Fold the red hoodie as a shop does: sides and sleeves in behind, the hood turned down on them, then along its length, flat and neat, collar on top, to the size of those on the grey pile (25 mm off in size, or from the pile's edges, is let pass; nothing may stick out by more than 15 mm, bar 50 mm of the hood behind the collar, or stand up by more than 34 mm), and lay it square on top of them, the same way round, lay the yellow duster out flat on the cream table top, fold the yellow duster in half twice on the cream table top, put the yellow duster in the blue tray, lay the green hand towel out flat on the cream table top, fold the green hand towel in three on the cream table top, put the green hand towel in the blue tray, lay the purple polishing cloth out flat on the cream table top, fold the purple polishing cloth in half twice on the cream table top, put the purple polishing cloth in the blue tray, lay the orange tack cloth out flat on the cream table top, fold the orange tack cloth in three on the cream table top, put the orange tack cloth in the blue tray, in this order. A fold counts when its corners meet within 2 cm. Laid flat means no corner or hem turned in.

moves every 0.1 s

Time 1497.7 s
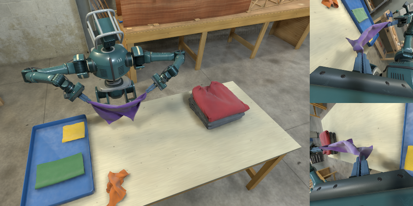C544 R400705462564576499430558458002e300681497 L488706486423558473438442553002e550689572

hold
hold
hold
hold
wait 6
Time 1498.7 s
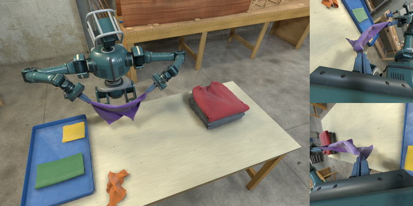C544 R400705462564576499430558458002e300680497 L488706486423558473438442553002e550689572

R498504498499496499533 L495490500503495497500
R495508497498491497500 L490481499506491493500
R493509497498489496500 L488477499506490491500
R493508497498490496500 L489477499506490492500
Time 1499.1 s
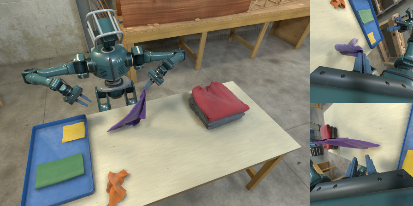C544 R398708460568574505439560449029e299683498 L484698486433567469427445540002e549685569

R494508498498490496500 L490477499506490493500
R495509497497490496500 L489477498506490493500
R495511497495490495500 L487480497505490493500
R495514498493489493500 L486484496504490493500e492478486
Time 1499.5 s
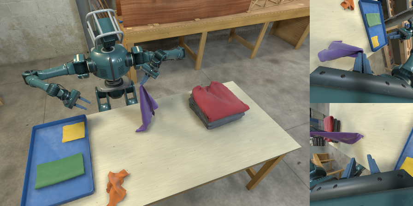C544 R395713459572569512452561436035e298686499 L479688485445576466416451524002e547678562

R496516498492489491500e495508507 L485485496503490494500
R496516498492489491500 L485485496502490494500
R496515498492489492500 L485486496502491494500
R496516499492489492500 L485486496502491494500
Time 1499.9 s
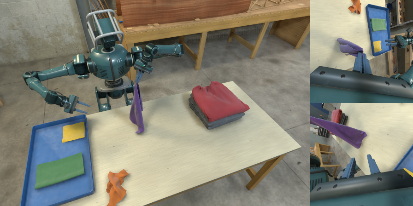C544 R394720458578560517473557423035e297689501 L472682483458583462409459509002e542668556

R496515499492489491500 L485485496502490493500
R495515500492489491500 L485485497503490493500
R495515500492489491500 L485484497502490494500
R497515499492490491505 L487485496502491494500
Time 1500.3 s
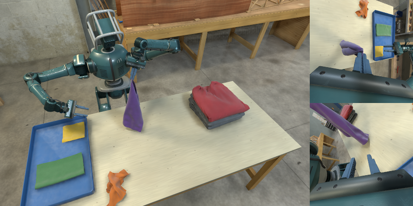C544 R392727458582551524494550413035e296692501 L465675481473587460406468493002e535657549

R503515500490491491500 L489489496502492495500
R507516501489493490500 L490492496501492496500
R509515501489494488500 L492493497500492497500
R509515501489494488500 L492493498501492497500
